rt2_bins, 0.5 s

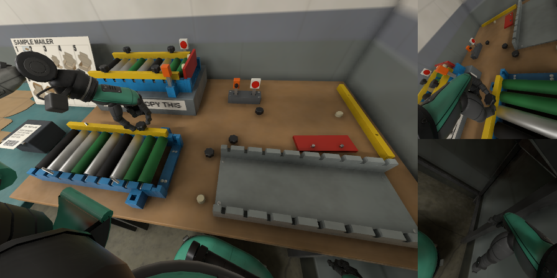R 225 -289 603, 0 0 -100, 100 0 0, 96, tips 15 -12 123, 21 106 124, 4 106 125, -13 107 122, -28 104 102. L 347 371 943, 0 0 -100, -81 59 0, 15, tips 16 -26 124, 15 -70 125, 7 -44 70, -10 -41 63, -21 -40 57. Base. Head 24 42. Camera 149 34 1248, 56 30 -77, 40 -91 -7

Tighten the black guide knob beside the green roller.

0 128 128 128 128 128 128 0 128 128 128 128 128 128 128 128 128 128 128 128 128 128 128 128 128 128 128 128 128 255 123 122 127 132 135 126 128 128 128 128 128 128 128 128 128 128 128 128 128 128
